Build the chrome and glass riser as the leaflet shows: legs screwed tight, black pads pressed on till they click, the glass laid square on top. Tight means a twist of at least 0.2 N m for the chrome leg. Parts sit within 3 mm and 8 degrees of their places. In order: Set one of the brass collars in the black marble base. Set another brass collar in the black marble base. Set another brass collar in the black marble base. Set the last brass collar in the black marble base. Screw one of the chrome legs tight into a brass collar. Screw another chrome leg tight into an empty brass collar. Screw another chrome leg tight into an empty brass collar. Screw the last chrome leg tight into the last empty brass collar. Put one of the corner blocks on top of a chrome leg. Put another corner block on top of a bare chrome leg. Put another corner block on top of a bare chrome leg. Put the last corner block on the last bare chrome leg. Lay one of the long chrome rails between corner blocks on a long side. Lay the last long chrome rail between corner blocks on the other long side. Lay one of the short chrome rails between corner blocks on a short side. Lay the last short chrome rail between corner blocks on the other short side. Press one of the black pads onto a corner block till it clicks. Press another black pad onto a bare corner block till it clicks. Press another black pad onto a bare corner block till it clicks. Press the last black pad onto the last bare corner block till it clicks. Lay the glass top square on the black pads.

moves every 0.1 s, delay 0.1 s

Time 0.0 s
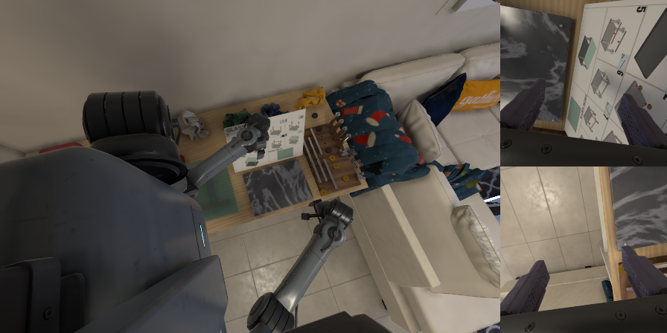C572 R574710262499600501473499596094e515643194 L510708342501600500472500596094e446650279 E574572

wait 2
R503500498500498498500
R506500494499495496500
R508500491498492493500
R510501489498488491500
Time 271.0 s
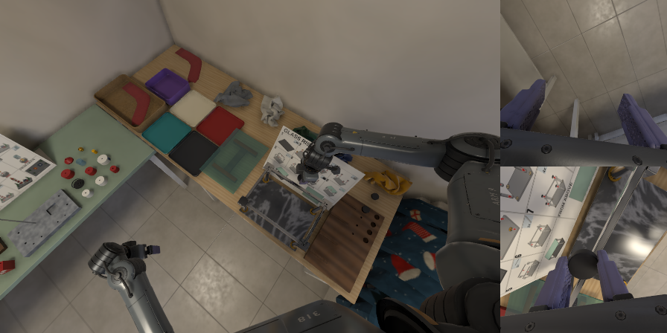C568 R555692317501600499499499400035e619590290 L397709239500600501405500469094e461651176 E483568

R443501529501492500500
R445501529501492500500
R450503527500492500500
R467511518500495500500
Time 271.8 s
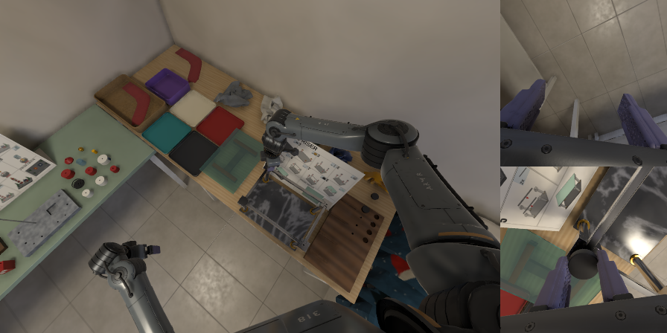C568 R524698333501600499514499401035e582597303 L397709239500600501405500469094e461651176 E483568

hold
R500502500
R499504501
R500505500
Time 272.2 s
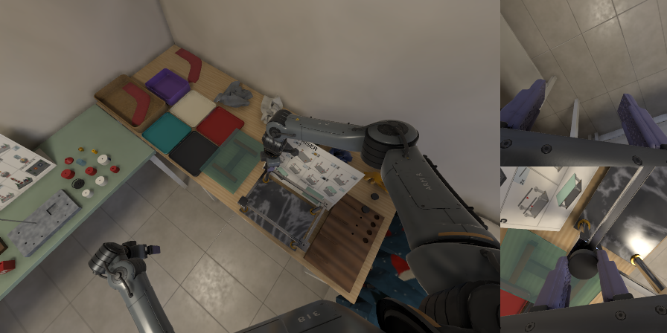C568 R524698333501600499514499401035e582597303 L397709239500600501405500469094e461651176 E483568

R500505500
R500505500
R500505499
R500503499
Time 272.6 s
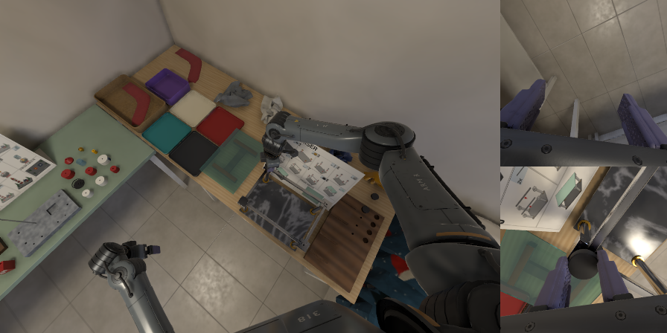C568 R524701333501600499514499401035e581598303 L397709239500600501405500469094e461651176 E483568

hold
hold
R500502500
R500504500
R500505500
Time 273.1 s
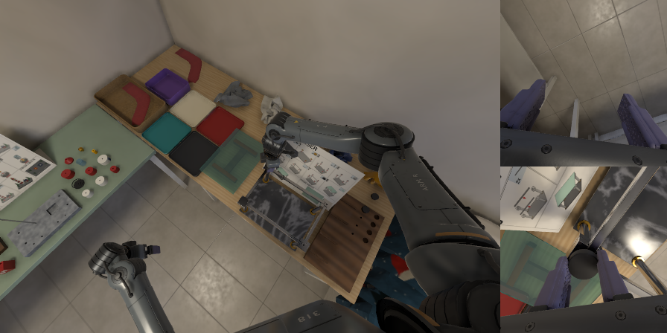C568 R524701333501600499514499401035e581599303 L397709239500600501405500469094e461651177 E483568

R500504500500500500516
hold
R500503500
hold
